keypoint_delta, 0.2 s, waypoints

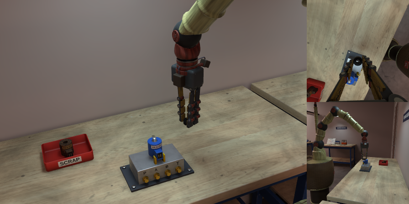R 81 541 920, 0 100 0, 68 0 -73, 30. Camera 720, -2 46 89, 100 5 0

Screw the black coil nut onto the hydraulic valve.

R463497485500499480502499521
